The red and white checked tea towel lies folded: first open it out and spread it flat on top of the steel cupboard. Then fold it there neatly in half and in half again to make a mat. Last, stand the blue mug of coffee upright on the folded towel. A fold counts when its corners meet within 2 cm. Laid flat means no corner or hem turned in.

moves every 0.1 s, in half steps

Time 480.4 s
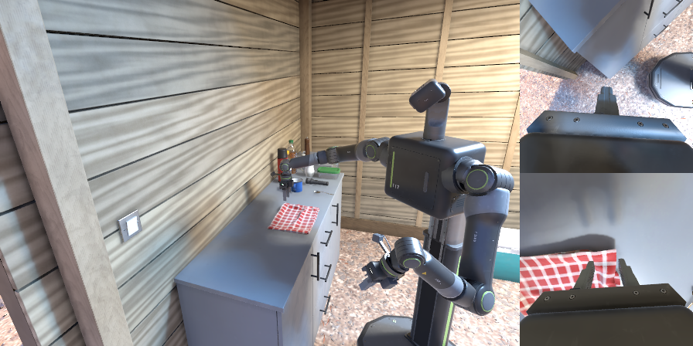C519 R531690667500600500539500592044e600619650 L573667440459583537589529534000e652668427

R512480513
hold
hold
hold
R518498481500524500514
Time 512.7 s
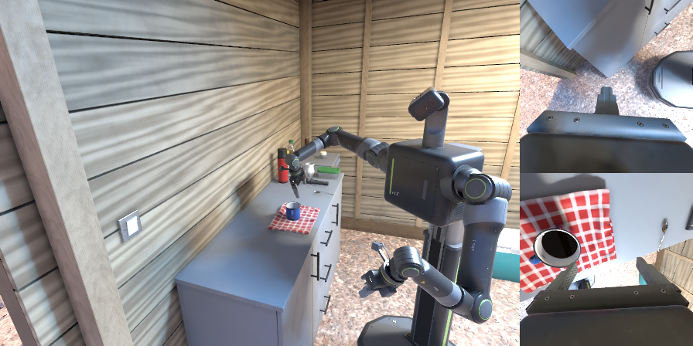C519 R552668645527593523540467586110e602589655 L573675440459583537589529534000e652675428

R528500540457462479500
R524502538457462485500e485456484
R523502541460458488500e504500502
R526504544462454491500e522532518
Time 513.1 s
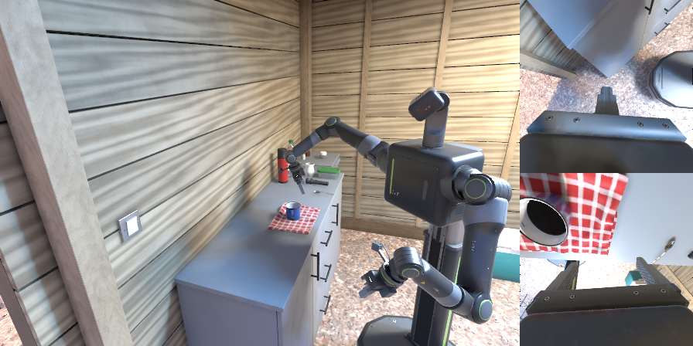C519 R556670654535594502508494599110e600580652 L573675440459583537589529535000e651675428

R527508545463452498500e518520514
R527510545463452507500e510504505
R525508542462456515500e506496500
R522508539461462522500e514506506
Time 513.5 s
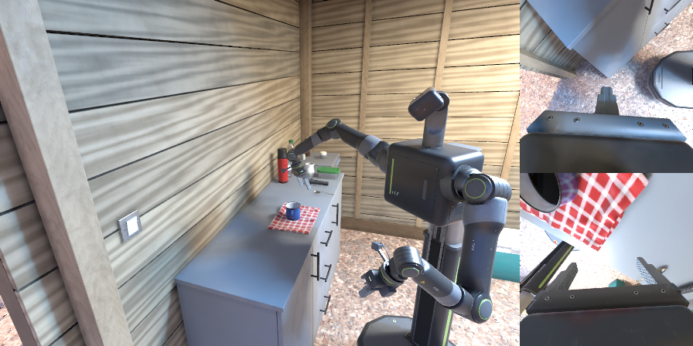C519 R561673665533593487473523594110e602582653 L573675440459583537589529534000e652675428

R521510541463464528500e519512509
R520512544467464535500
R520512546472464541500
R520512546479468546500
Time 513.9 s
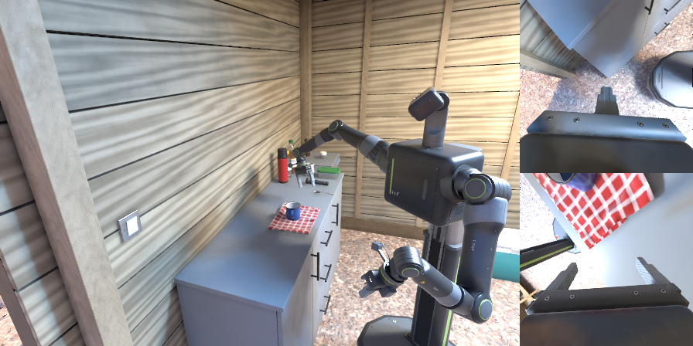C519 R564676675515594469442534574110e607585656 L573675440459583537589529534000e651675428

R519512545482474551500
R518510543482480551500
R516510542485486543500
R517510536488492532500
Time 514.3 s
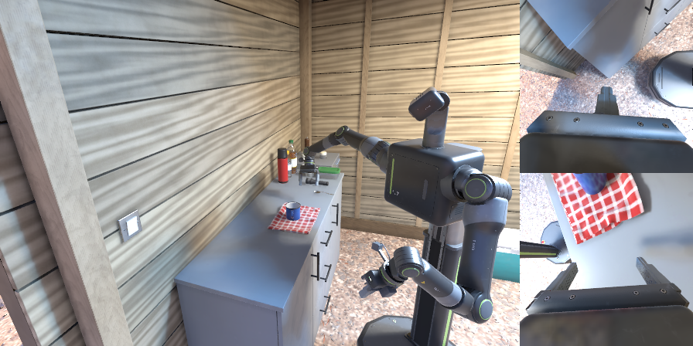C519 R567678684489590458423519561110e618596660 L573675440459583537589529534000e651675427

R512508519493496517500
hold
hold
R503496497
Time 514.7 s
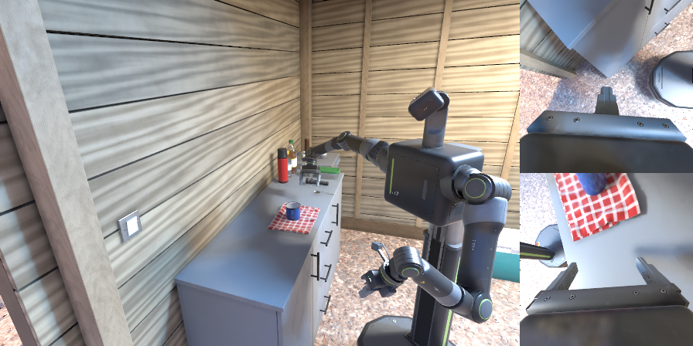C519 R568680688481586453420513558110e620602660 L573675440459583537589529534000e651675427

hold
hold
hold
hold
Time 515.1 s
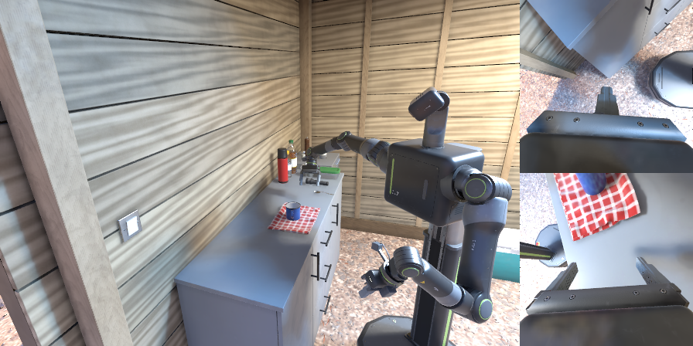C519 R569680688481587454420513558110e620602660 L573675440459583536589529534000e651675427

hold
hold
hold
hold
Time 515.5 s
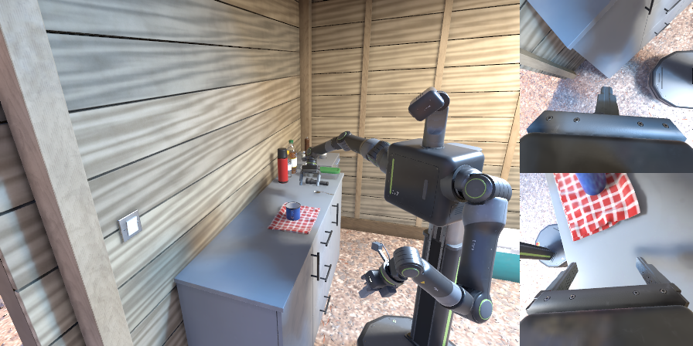C519 R569680688481587454420513558110e620602660 L573675440459583537589529534000e651675427

hold
hold
hold
hold
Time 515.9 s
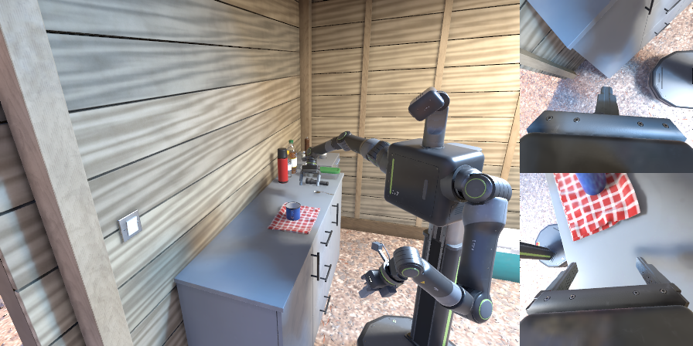C519 R569680688481587454420513558110e620602660 L573675440459583536589529534000e651675427

done
